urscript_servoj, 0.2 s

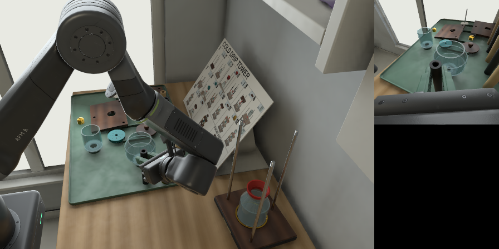R joints 0 54 82 52 90 37, 457 138 107, -45 79 -42, 87 50 0, 19. Torso joints 511. Base. Camera 416 -498 734, 19 76 -62, 97 -22 3
servoj([-0.0039, 0.9496, 1.4309, 0.9096, 1.5724, 0.6404])
rq_move(211)
set_torso([0.511])
set_base([0.000, 0.000, 0.0000])

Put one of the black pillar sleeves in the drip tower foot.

servoj([-0.0036, 0.9258, 1.4353, 0.9094, 1.5842, 0.6554])
rq_move(255)
set_base([0.000, 0.000, -0.0002])
